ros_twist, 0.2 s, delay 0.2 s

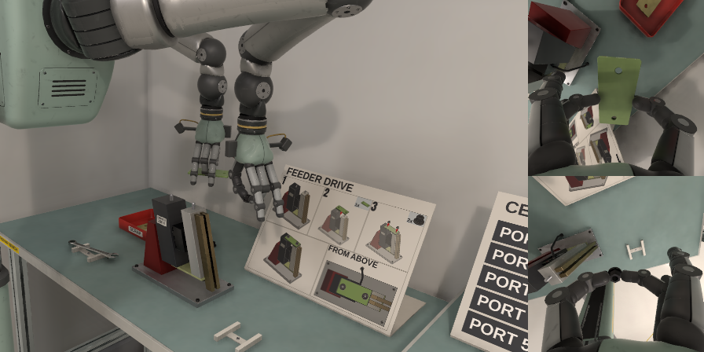R 364 -259 265, 0 0 -100, -17 -99 0, 14, tips 0 -18 129, 23 79 145, 0 14 131, -23 78 145. L 497 28 237, 0 0 -100, 81 59 0, 42, tips 0 31 129, 23 -78 145, 0 -29 131, -23 -78 145. Base. Camera -307 -938 598, 70 66 -28, 70 -71 6

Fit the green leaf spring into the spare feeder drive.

right_twist: {linear: {x: 0.000, y: 0.000, z: 0.000}, angular: {x: 0.00, y: 0.00, z: 0.00}}
right_gripper: {position: 0.000}
right_thumb: {thumb_x: 0.000, thumb_y: 0.000, thumb_z: 0.000}
right_index: {index_x: 0.000, index_y: 0.000, index_z: 0.000}
right_middle: {middle_x: 0.000, middle_y: 0.000, middle_z: 0.000}
right_ring: {ring_x: 0.000, ring_y: 0.000, ring_z: 0.000}
left_twist: {linear: {x: -0.086, y: -0.072, z: 0.018}, angular: {x: 0.01, y: 0.00, z: -0.46}}
left_gripper: {position: 0.027}
left_thumb: {thumb_x: 0.000, thumb_y: 0.000, thumb_z: 0.000}
left_index: {index_x: 0.000, index_y: 0.000, index_z: 0.000}
left_middle: {middle_x: 0.000, middle_y: 0.000, middle_z: 0.000}
left_ring: {ring_x: 0.000, ring_y: 0.000, ring_z: 0.000}
cmd_vel: {linear: {x: 0.000, y: 0.000}, angular: {z: 0.00}}
